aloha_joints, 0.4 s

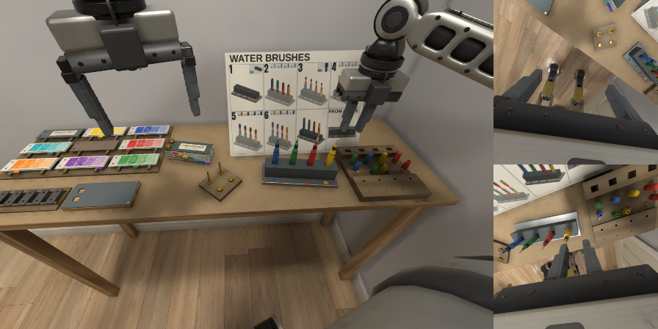R joints 74 81 -61 105 91 -103 49, 378 -420 177, 0 0 -100, -43 -90 0, 25. L joints 109 10 -80 85 107 -104 79, 403 -15 292, 0 0 -100, 0 -100 0, 110. Torso joints 372. Camera 114 -33 448, 65 -29 -71, -41 -91 0
[1.894, 0.169, -1.393, 1.476, 1.876, -1.822, 1.375, 1.00, 1.298, 1.422, -1.070, 1.837, 1.595, -1.800, 0.855, 0.23, 0.372]

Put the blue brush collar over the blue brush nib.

[1.894, 0.169, -1.393, 1.476, 1.876, -1.822, 1.375, 1.00, 1.147, 1.536, -1.150, 1.764, 1.555, -1.573, 0.614, 0.22, 0.372]
